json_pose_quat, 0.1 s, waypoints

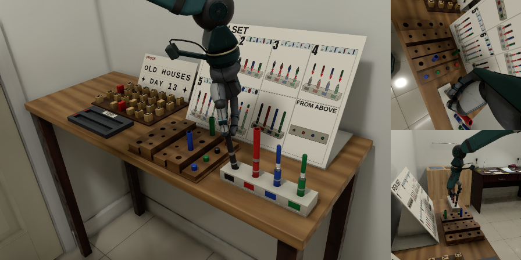R 643 -191 925, -28 -47 -84, 66 54 -52, 11, tips 15 33 124, 24 58 125, 6 61 124. Camera 322 -692 1257, 39 78 -48, 88 -48 -7
{"arm": {"position": [0.643, -0.191, 0.925], "rotation": [0.033, -0.385, -0.878, 0.284], "gripper": 0.011, "thumb": [0.015, 0.033, 0.124], "index": [0.024, 0.058, 0.125], "middle": [0.006, 0.061, 0.124]}}

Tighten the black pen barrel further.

{"arm": {"position": [0.640, -0.192, 0.922], "rotation": [0.030, -0.386, -0.878, 0.283], "gripper": 0.000, "thumb": [0.016, 0.046, 0.120], "index": [0.023, 0.053, 0.124], "middle": [0.006, 0.055, 0.122]}}
